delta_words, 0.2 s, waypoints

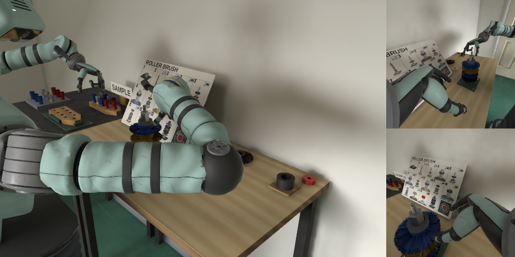R -84 357 898, -50 77 41, 64 0 77, 43, tips 13 1 104, 12 76 106, 6 37 58. L -348 316 1065, 10 77 -63, -99 0 -16, 41, tips 12 -2 104, 12 -76 106, 5 -37 62. Base. Camera 537, 0 39 92, 100 0 0

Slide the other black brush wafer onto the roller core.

R right 42 down 15 away 6 cw 4 close 1t500501500i500501500m500500503 L right 1 away 1 tipaway 0t500499500i500500500m500500499 B500499500
